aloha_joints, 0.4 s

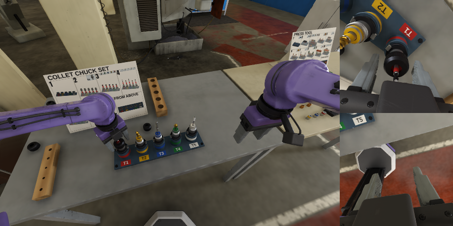R joints 154 68 50 131 -24 -113 82, 356 -248 1104, 1 0 -100, 19 -98 0, 59. L joints 120 60 60 126 -52 -94 -45, 405 209 976, 0 0 -100, -71 70 0, 61. Torso joints 759. Base. Head 0 49. Camera 128 0 1473, 66 0 -75, 0 -100 0
[2.096, 1.047, 1.044, 2.202, -0.905, -1.641, -0.788, 0.65, 2.685, 1.192, 0.870, 2.284, -0.422, -1.978, 1.423, 0.63, 0.759, 0.000, 0.000, 0.000, -0.001, 0.849]

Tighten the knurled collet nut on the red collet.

[2.201, 1.017, 0.933, 2.208, -0.897, -1.568, -0.218, 0.65, 2.686, 1.193, 0.870, 2.285, -0.422, -1.979, 1.423, 0.63, 0.759, 0.000, 0.000, 0.000, -0.002, 0.849]
